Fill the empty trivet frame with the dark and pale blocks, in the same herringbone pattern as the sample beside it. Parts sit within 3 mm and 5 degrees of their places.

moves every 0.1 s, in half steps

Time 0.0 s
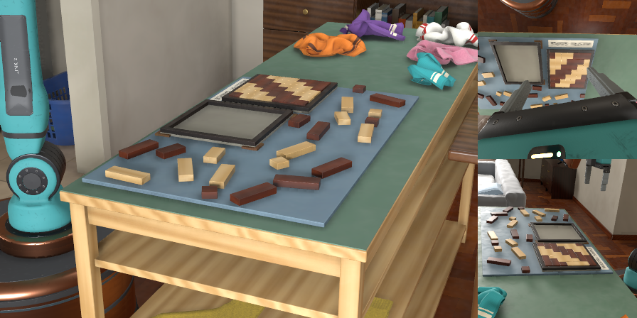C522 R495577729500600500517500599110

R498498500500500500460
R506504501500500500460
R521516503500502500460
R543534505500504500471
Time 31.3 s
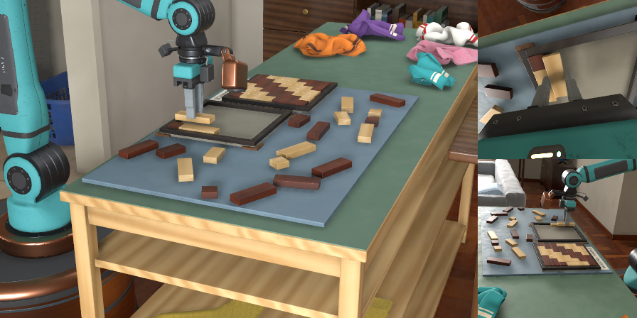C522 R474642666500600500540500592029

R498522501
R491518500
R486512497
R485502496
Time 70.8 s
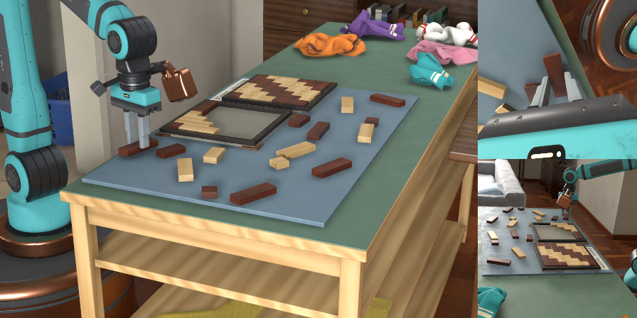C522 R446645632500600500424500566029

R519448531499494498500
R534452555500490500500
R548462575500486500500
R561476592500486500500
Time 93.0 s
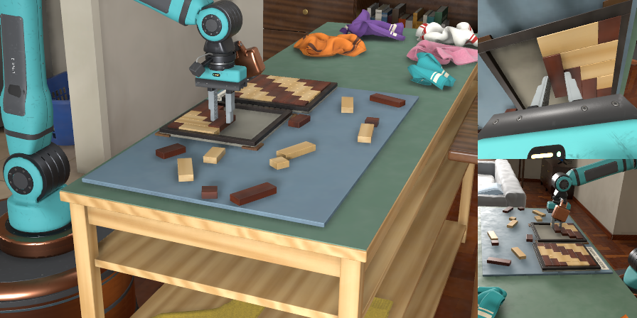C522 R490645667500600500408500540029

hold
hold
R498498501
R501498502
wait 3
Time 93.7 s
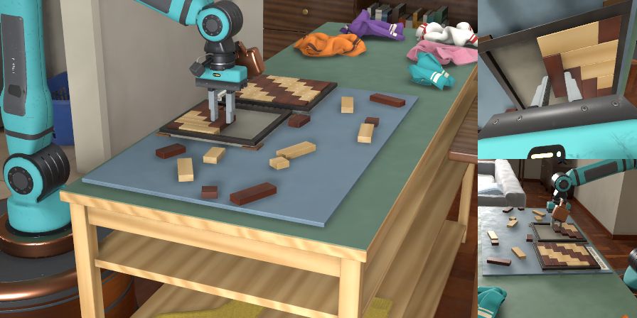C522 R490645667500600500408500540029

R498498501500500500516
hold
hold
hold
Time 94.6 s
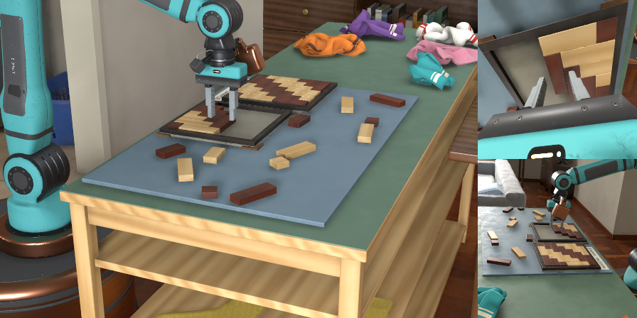C522 R490643666500600500408500540045

R512468433500512500500
R518476408500516500500
R520484384500518500500
R523490368500520500500
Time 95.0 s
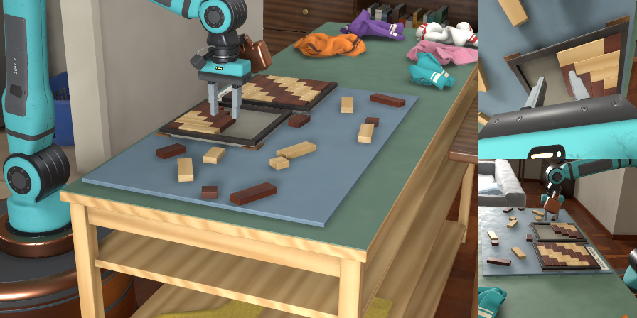C522 R493638654500600501412500547045

R523496358500520500500
R523498355498520501500
R524498356497520499500
R525498355497520499500
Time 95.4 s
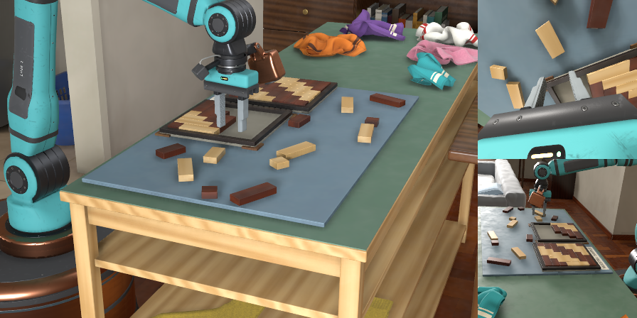C522 R497638632500600501418499557045

R524498355497520499500
R525498355497520500500
R525498356497520500500
R526498355498520501500
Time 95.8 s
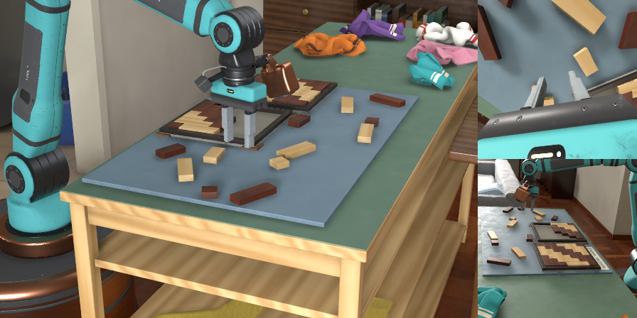C522 R501638609500600500424500565045

R524500354500520500500
R525504358500520500500
R523508369499520499500
R518512387497520500500
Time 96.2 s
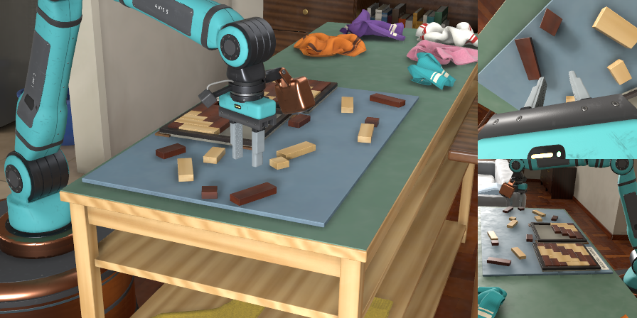C522 R505639586500600501432499573045

R516518412497516500500
R510520437497514500500
R507516464
hold
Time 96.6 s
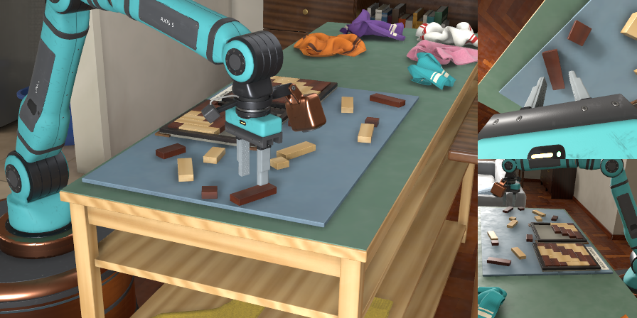C522 R507642574500600500438500579045

hold
hold
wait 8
R498508503
R498518503
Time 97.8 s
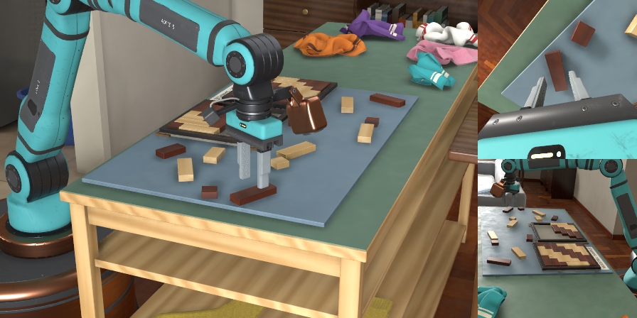C522 R507643573500600500439500579045

R498526503
R498524503
R498516503
hold
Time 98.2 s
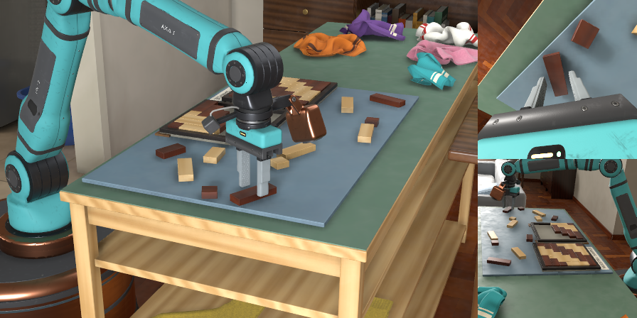C522 R507647573500600500439500579045

hold
hold
hold
R499496502500500500460
R499496502500500500460
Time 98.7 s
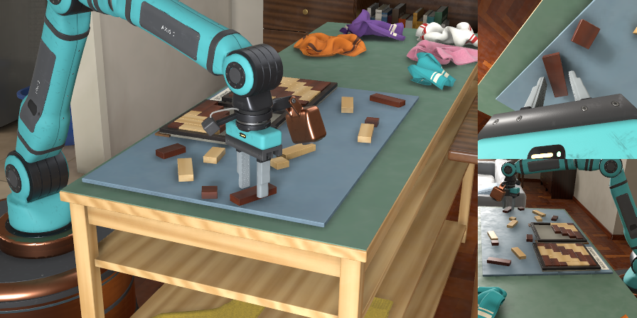C522 R507648573500600500439500579037

R499496502500500500463
hold
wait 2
R499484502
R496470505
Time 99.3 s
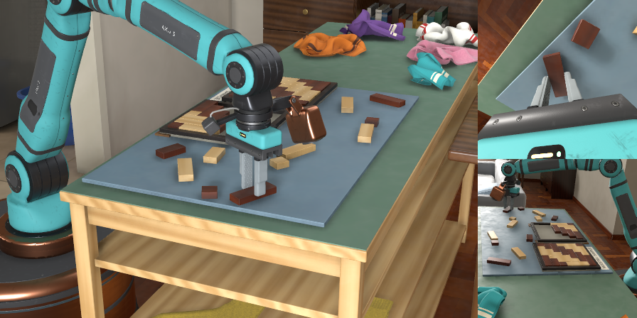C522 R507647573500600500439500579029

R495454519500496500500
R493446542500492500500
R489450573500486500500
R485460598500482500500
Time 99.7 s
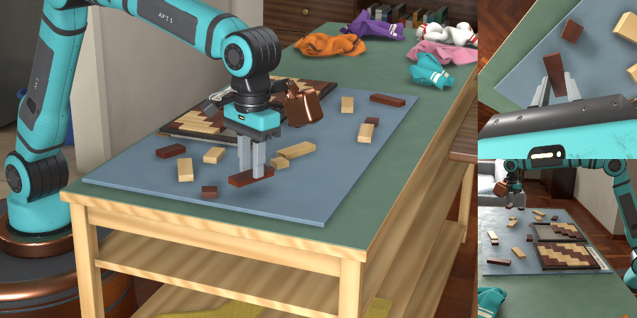C522 R506640580500600500435500576029

R482474622500478500500
R478486638500478500500
R475492647501478499500
R475494650501478499500
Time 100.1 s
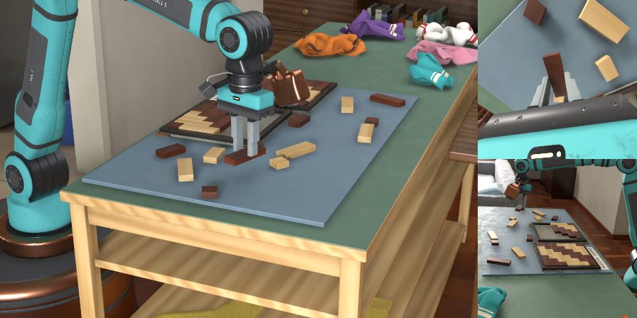C522 R503638600500600500426500568029

R476496649501478499500
R476498650501478501500
R476498651501476502500
R476496651501476502500
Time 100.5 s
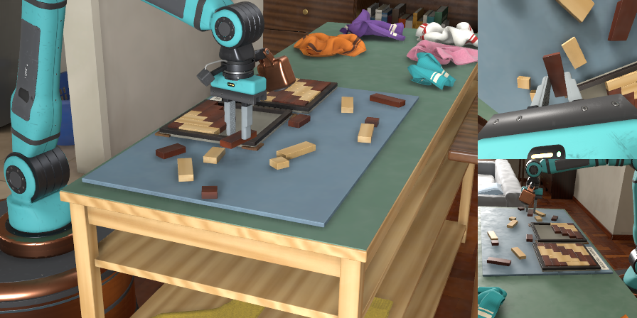C522 R499638624500600500418500558029

R475498652502478499500
R476500649502478499500
R478504637502478499500
R482508621502478499500
